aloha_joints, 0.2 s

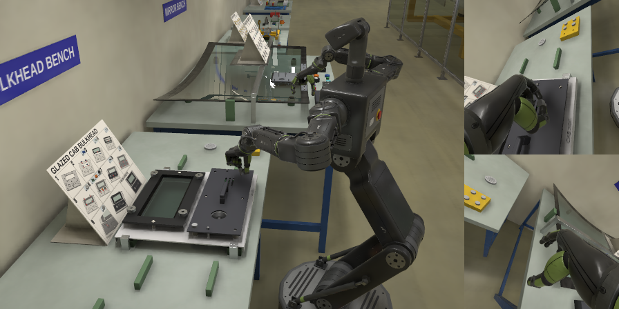R joints 84 99 -71 123 89 -65 16, 378 -397 199, 0 0 -100, 98 18 0, 81, tips 15 -1 125, 24 94 126, 7 95 125, -10 40 66, -21 40 59. L joints 76 109 -87 140 83 -41 3, 306 325 101, 3 -2 -100, -87 49 -4, 5, tips 18 -32 106, 18 -61 108, 6 -44 66, -10 -42 59, -21 -41 53. Torso joints 427. Base. Camera -417 1529 846, 48 -76 -43, -85 -53 -1
[1.323, 1.898, -1.521, 2.435, 1.443, -0.707, 0.057, 0.06, 0.018, -0.032, 0.106, 0.018, -0.061, 0.108, 0.006, -0.044, 0.066, -0.010, -0.042, 0.059, -0.021, -0.041, 0.053, 1.469, 1.728, -1.231, 2.154, 1.545, -1.134, 0.283, 0.84, 0.015, -0.001, 0.125, 0.024, 0.094, 0.126, 0.007, 0.095, 0.125, -0.010, 0.040, 0.066, -0.021, 0.040, 0.059, 0.427, 0.000, 0.000, 0.000]

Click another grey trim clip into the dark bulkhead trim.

[1.332, 2.046, -1.544, 2.351, 1.727, -0.710, -0.331, 0.02, 0.018, -0.034, 0.105, 0.019, -0.056, 0.106, 0.006, -0.044, 0.066, -0.010, -0.042, 0.058, -0.021, -0.041, 0.053, 1.470, 1.727, -1.230, 2.153, 1.545, -1.136, 0.284, 0.84, 0.015, -0.002, 0.125, 0.024, 0.094, 0.126, 0.007, 0.094, 0.125, -0.010, 0.040, 0.066, -0.021, 0.040, 0.059, 0.426, 0.000, 0.000, 0.000]
